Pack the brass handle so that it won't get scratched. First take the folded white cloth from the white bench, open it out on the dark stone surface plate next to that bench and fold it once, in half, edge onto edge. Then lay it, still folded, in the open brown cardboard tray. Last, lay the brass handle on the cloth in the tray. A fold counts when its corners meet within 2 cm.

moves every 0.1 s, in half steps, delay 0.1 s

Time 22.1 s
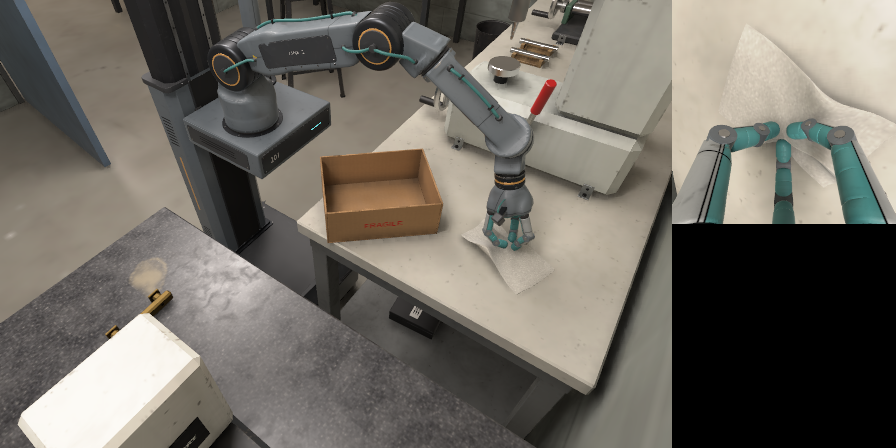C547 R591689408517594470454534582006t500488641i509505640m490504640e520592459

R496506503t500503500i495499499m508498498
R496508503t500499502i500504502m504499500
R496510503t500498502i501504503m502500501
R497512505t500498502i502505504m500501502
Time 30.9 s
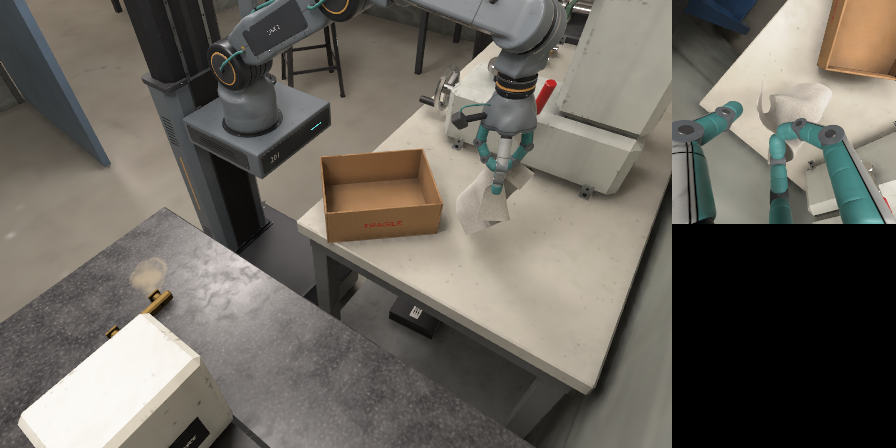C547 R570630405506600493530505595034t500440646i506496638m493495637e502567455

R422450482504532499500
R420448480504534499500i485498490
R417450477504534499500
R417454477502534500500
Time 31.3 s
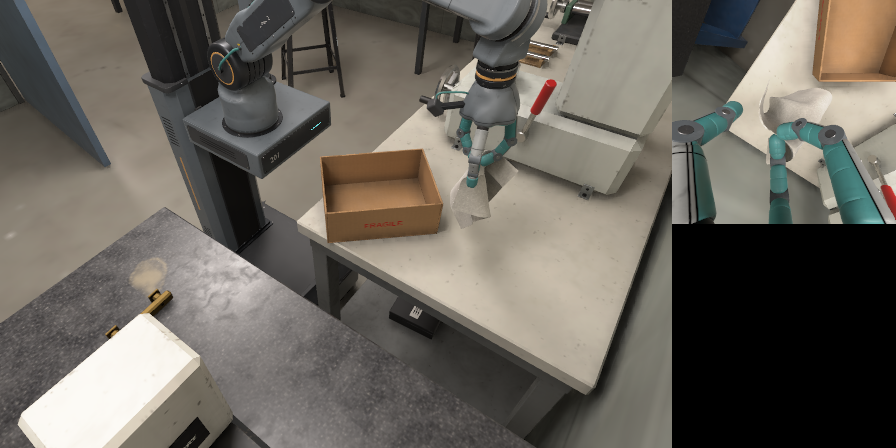C547 R558622402505600494546503589034t500440646i506496638m493495637e494558455

R415458475502534500500
R414464471502534500500i485498490m516500490
R416470469502534500500
R415476465500534502500
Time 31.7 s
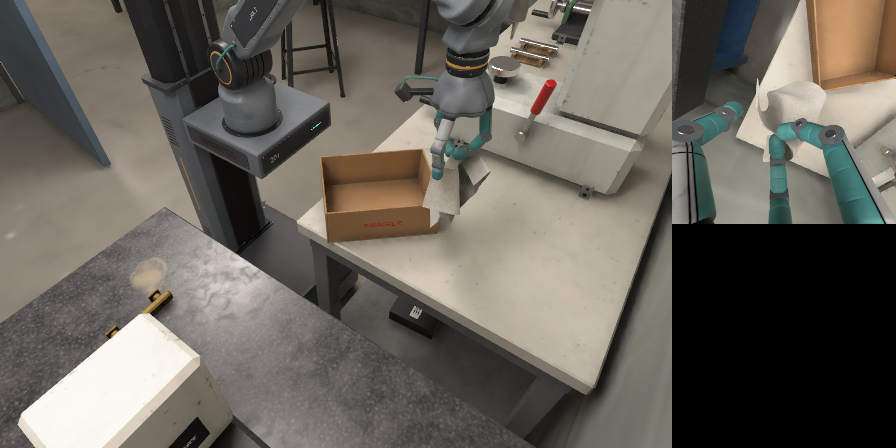C547 R545616397505600494562501579034t500441646i506497638m493495637e485551456

R415480463500534502500
R415482463500534500500
R415484463500534500500
R417482460500534500500
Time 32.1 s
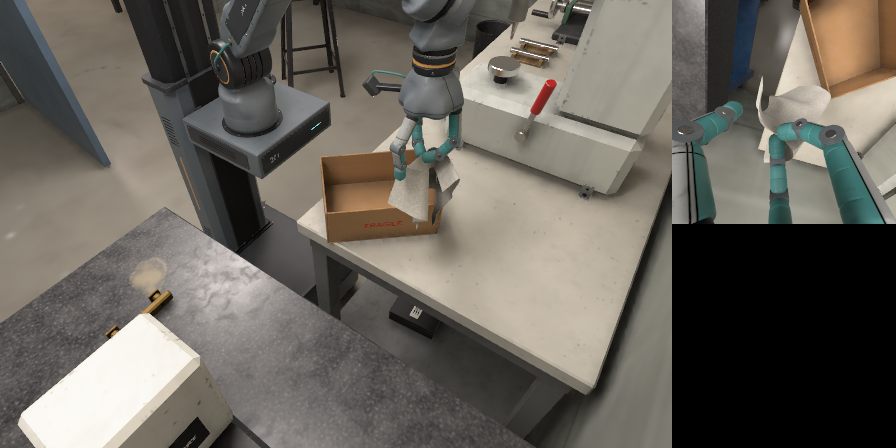C547 R531612391504600494576501565034t500441646i506497638m493495637e478547455

R417484460500534502500
R417484460500534502500
R417484462500534500500i485498490
R415484463500534500500
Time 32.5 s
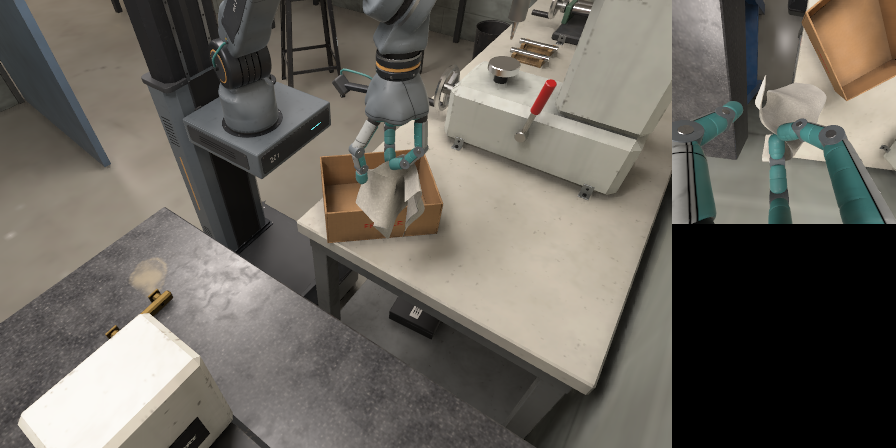C547 R517610385502600494587501549034t500440646i506497638m493495637e471545453

R415486461500534500500
R417488459500536500500
R417490459500536500500
R417490459498534500500
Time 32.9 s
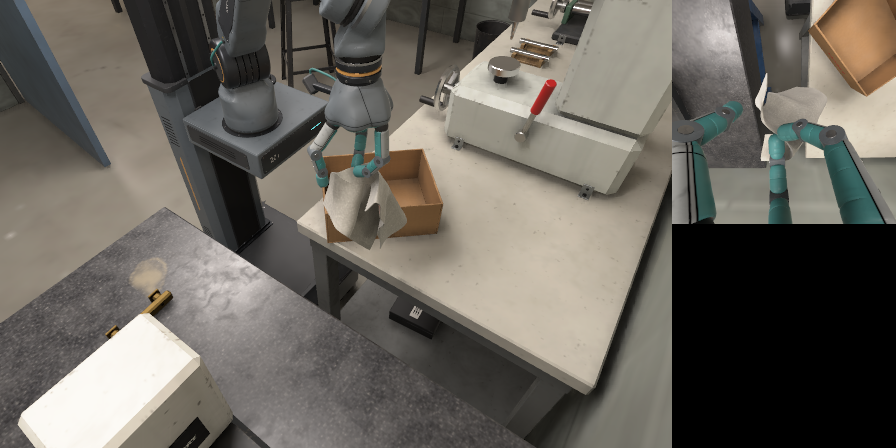C547 R504608378502600493595501531034t500440646i506497638m493495637e465544451

R417492459498534502500
R418492456498534502500
R418494456498534500500
R418498454500534500500
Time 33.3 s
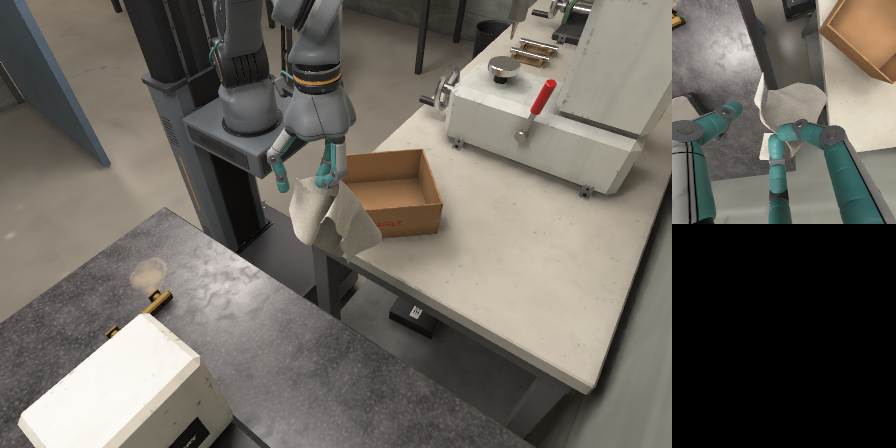C547 R490606371500600493599501512034t500440646i506498637m493494637e460544448

R418498454498534500500
R418500454498534500500
R418500454498534500500
R418500454498534500500
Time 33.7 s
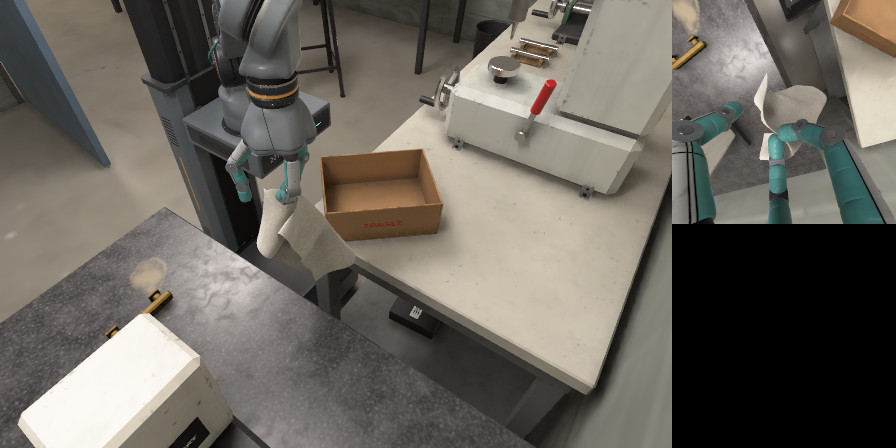C547 R477606363499600492600501492034t500441646i506498637m493494637e455546444

R418500452498534500500i486497490
R418500454498534500500
R418500454498534500500
R418500454498534500500i486497490
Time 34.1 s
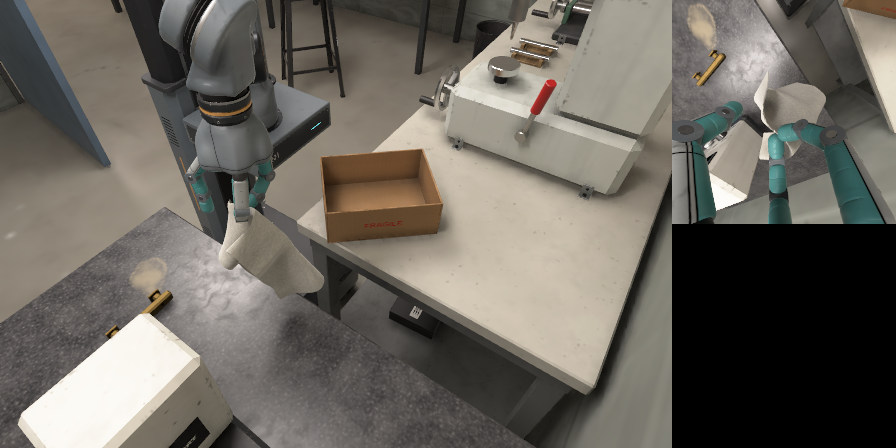C547 R463607356497600492596501473034t500441646i506498637m493494637e450550438

R420500452498534500500
R420502452498534500500
R420502454498534500500
R425500459498532502500
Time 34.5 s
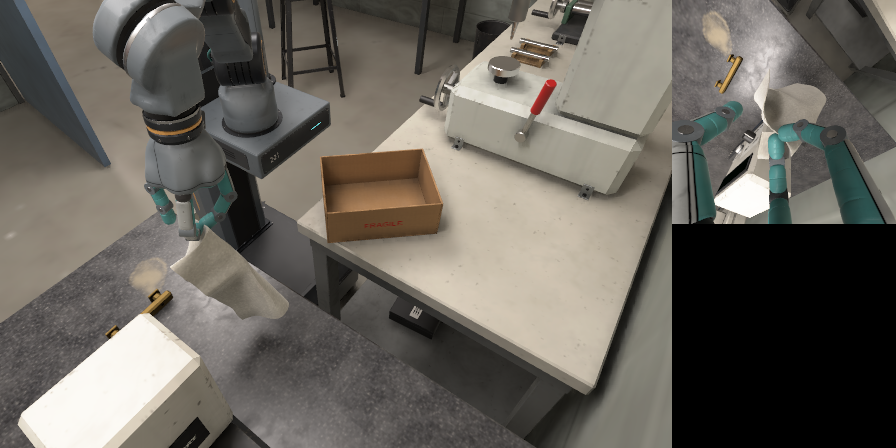C547 R450607348496600492589500455034t500441646i506498637m493494637e444557430

R436500464498528502500
R458500476498518500500
hold
hold
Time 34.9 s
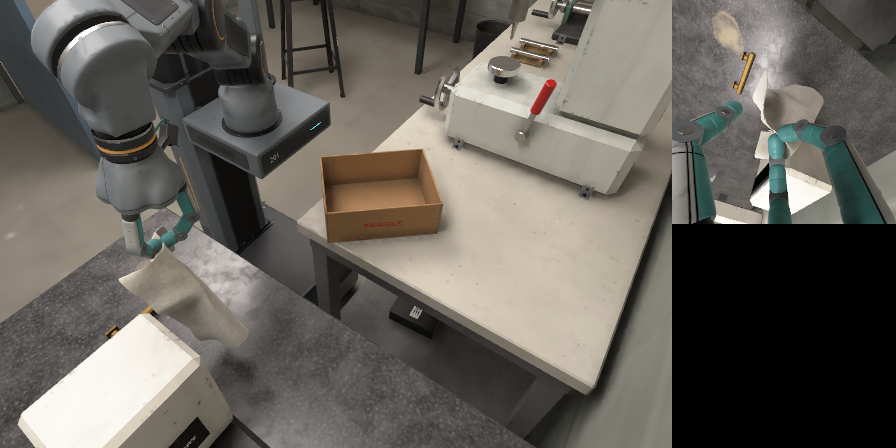C547 R439607341494599492581500441034t500440646i506499637m493494637e440567422

hold
hold
hold
hold
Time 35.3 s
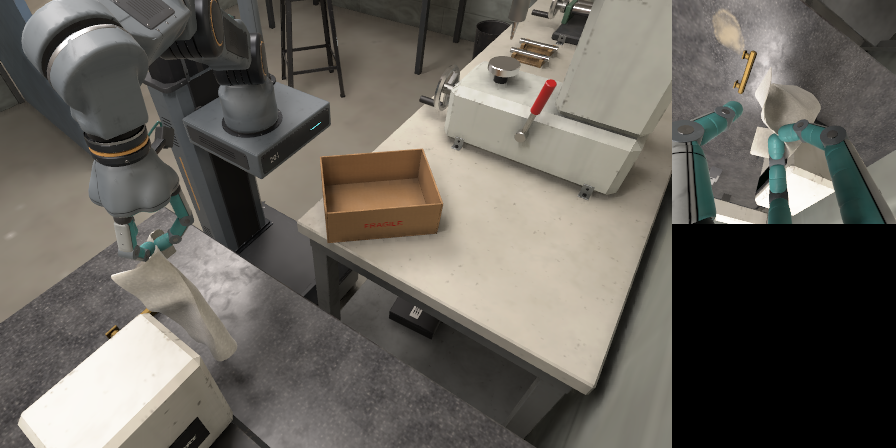C547 R438607341494599492580500440034t500440646i506499637m493494637e439568421

R502498502
R503498504
hold
hold
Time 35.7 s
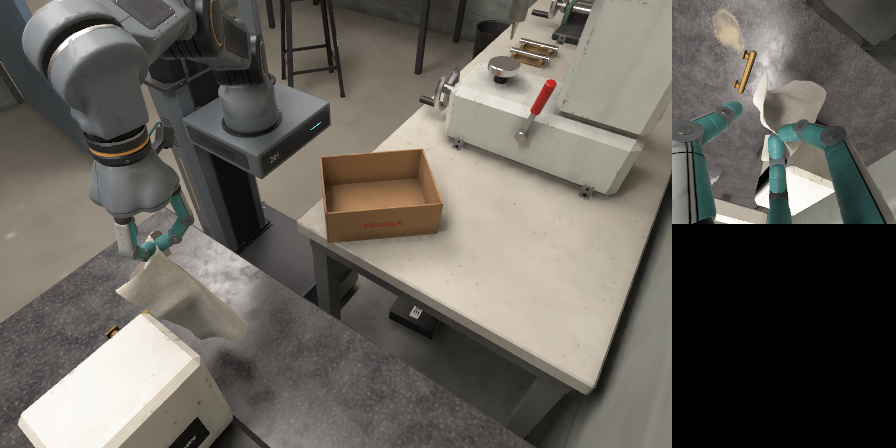C547 R438607341494599492580500440034t500440646i506499637m493494637e440568421

hold
hold
hold
hold
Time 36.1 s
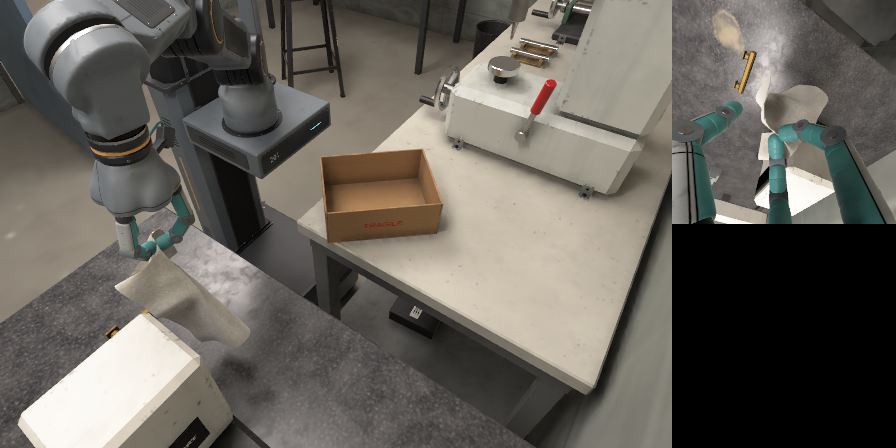C547 R438607341494599492580500440034t500440646i506499637m493494637e440567422

hold
hold
hold
hold
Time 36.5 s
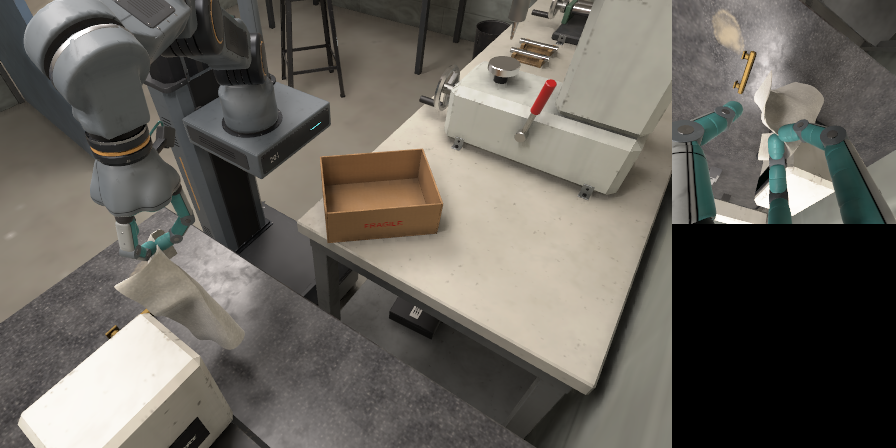C547 R438607341494599492580500440034t500440646i506499637m493494637e440567422

hold
hold
hold
hold
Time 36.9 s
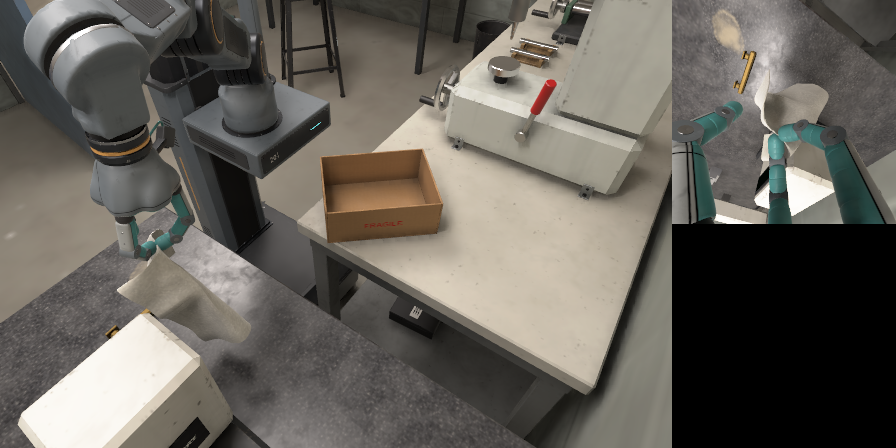C547 R438607341494599492580500440034t500440646i506499637m493494637e440567422

hold
hold
hold
hold
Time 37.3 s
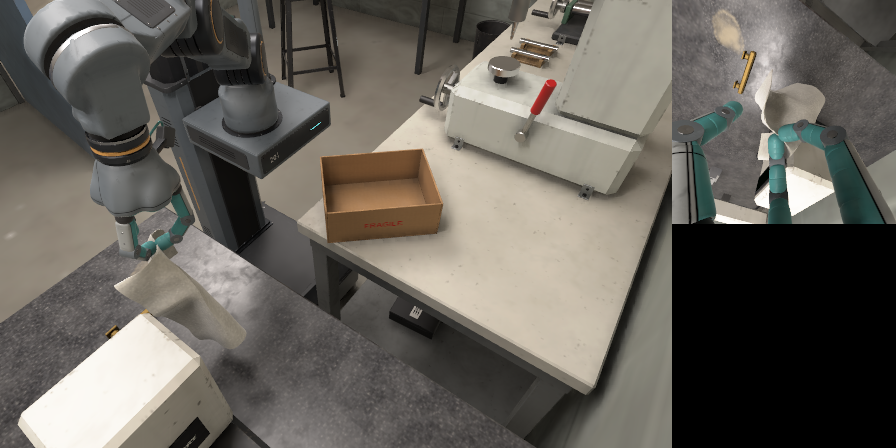C547 R438607341494599492580500440034t500440646i506499637m493494637e440567422

hold
hold
hold
hold
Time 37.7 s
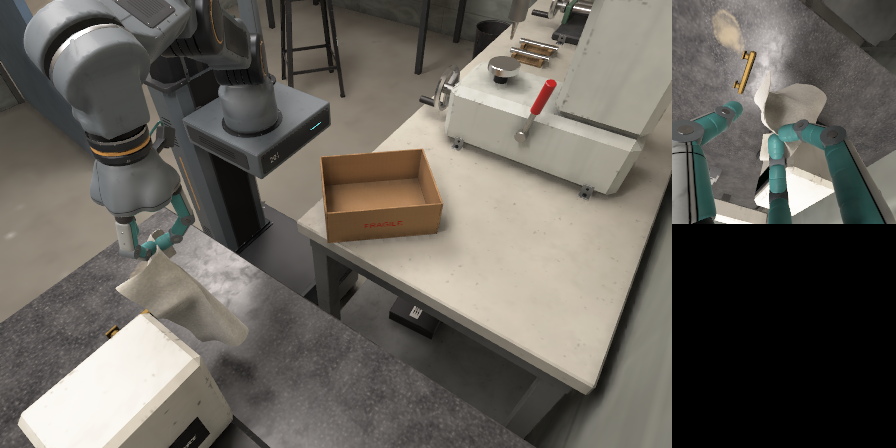C547 R438607341494599492580500440034t500440646i506499637m493494637e440567422

hold
hold
hold
hold
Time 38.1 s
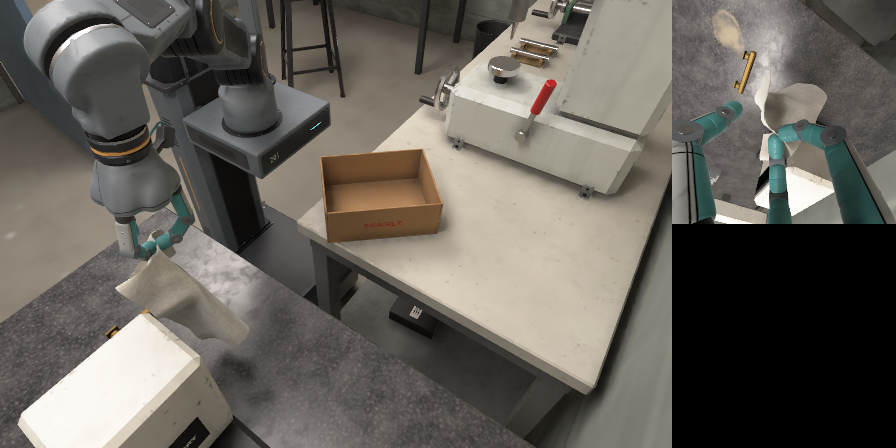C547 R438607341494599492580500440034t500440646i506499637m493494637e440567422

hold
hold
hold
hold
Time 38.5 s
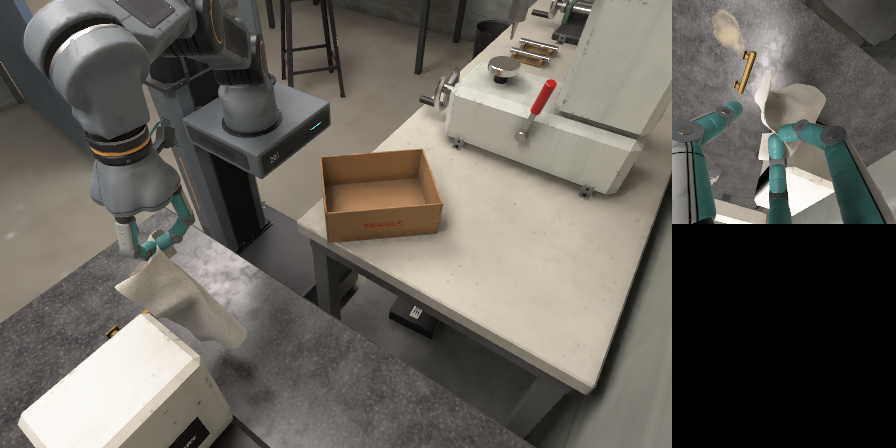C547 R438607341494599492580500440034t500440646i506499637m493494637e440567422

hold
hold
hold
hold
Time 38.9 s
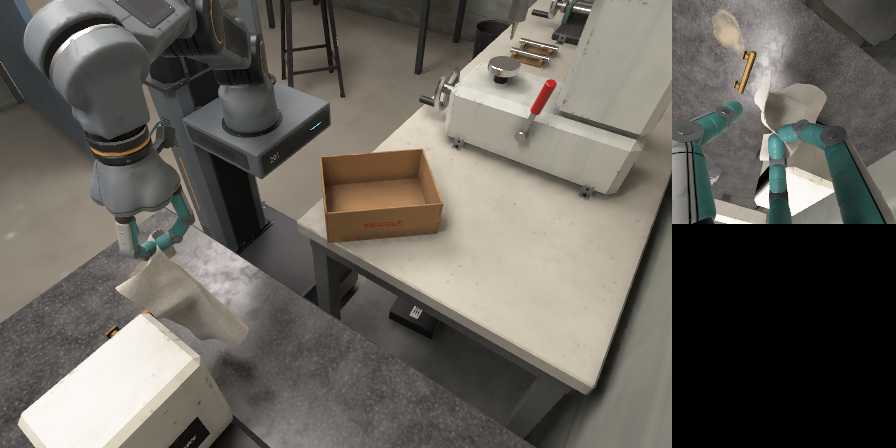C547 R438607341494599492580500440034t500440646i506499637m493494637e440567422

hold
hold
hold
hold
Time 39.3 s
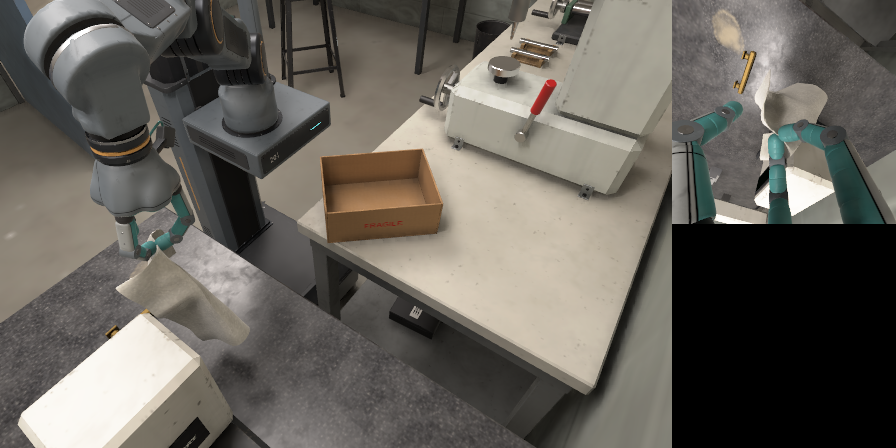C547 R438607341494599492580500440034t500440646i506499637m493494637e440567422

hold
hold
hold
hold
R489500522502506500500
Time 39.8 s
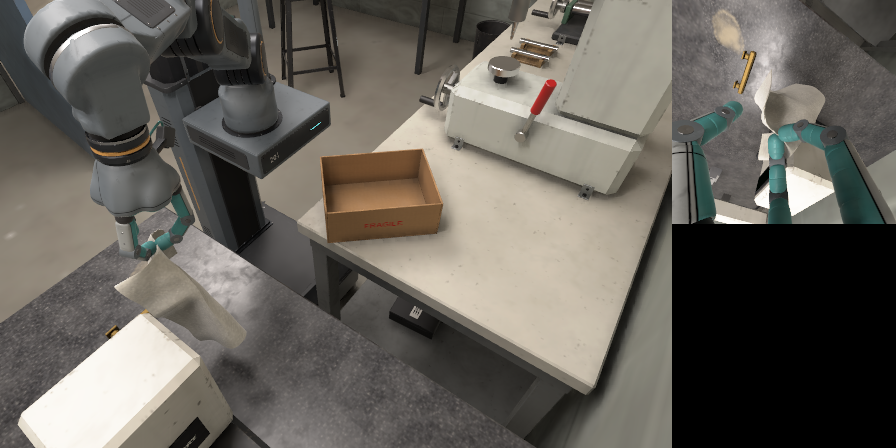C547 R438607341494599492580500440034t500440646i506499637m493494637e440567422

R477500546504510497500
R465502570504516497500
R458502582503518495500
R457502586505520495500
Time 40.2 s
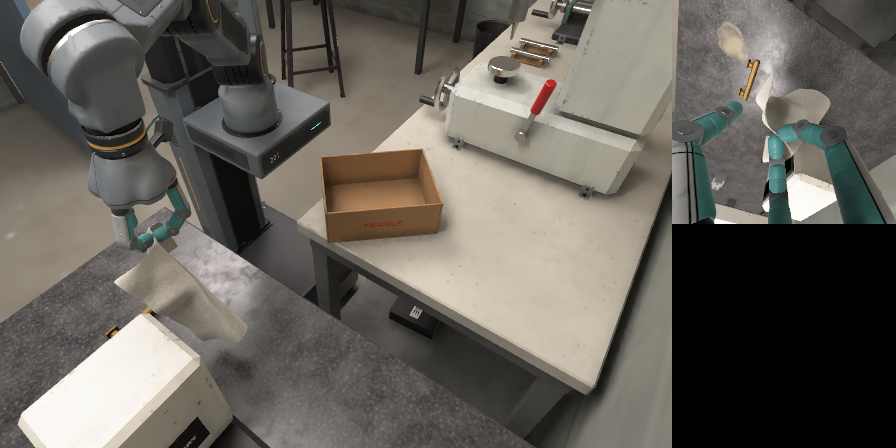C547 R435608346494600493578500437034t500440646i506499637m493494637e438559428

R457502586505520495500
R457504586505520495500
R457504588505518495500
R457506586505518495500
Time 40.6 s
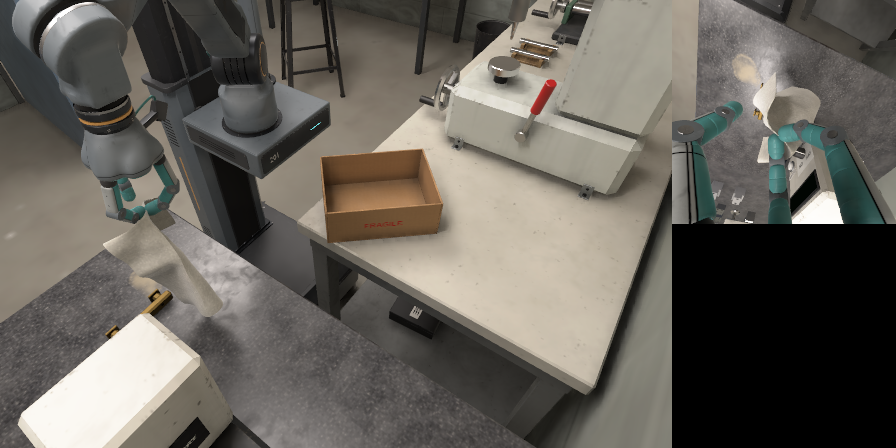C547 R428609360497600496570500429034t500440646i505499637m493494637e434546441

R460510581505518495500i486496490
R475526561505516495500
R491540536504512497500
R509550509
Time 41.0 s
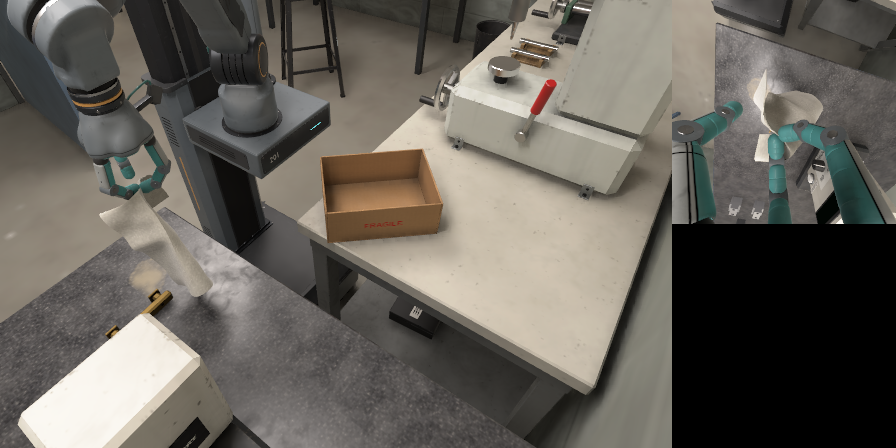C547 R422611373499600499562499422034t500440646i505499637m493494637e431539452

R519552489
R529548477
R534546472
R540540469
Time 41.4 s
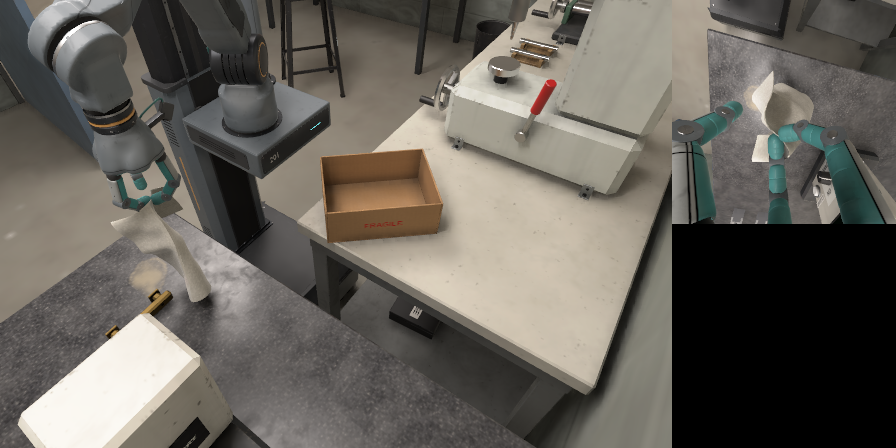C547 R424619373500600500560500420034t500440646i505499637m493494637e432540450

R543536467
R545532465
R547532462
R547532462
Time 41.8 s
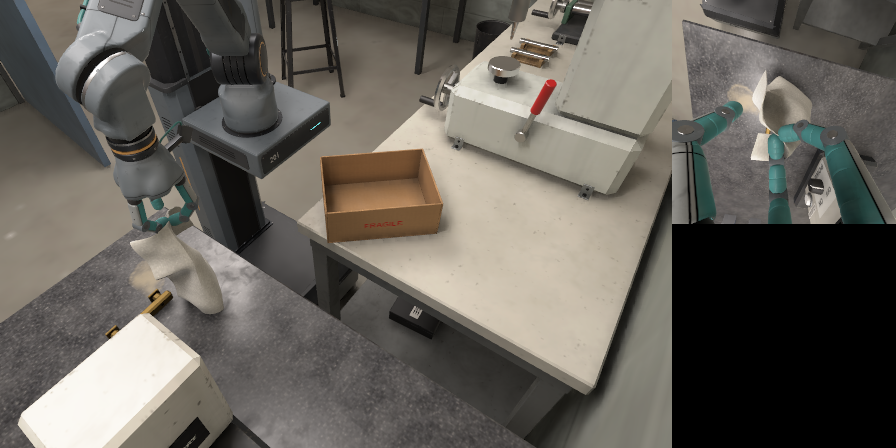C547 R430626368500600500560500420034t500440646i505499637m493494637e434544444

R547530462
R547530464
R545530465
R543530467
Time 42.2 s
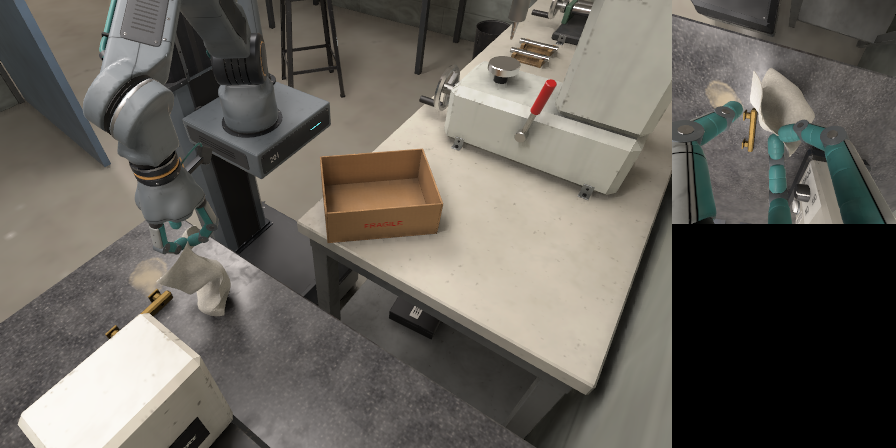C547 R438631361500600500560500420034t500440646i505499637m493494637e438549438

R540526469
R527518480
hold
R506502497
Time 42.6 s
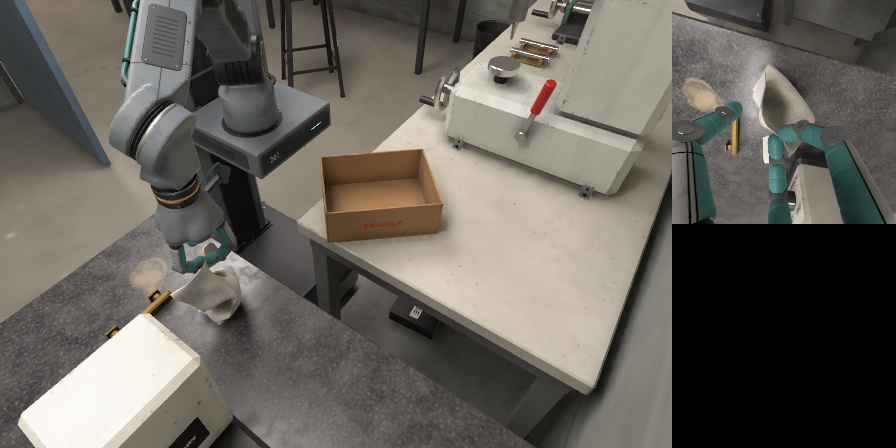C547 R445636356500600500560500420034t500440646i505499637m493494637e441554433

hold
hold
hold
hold
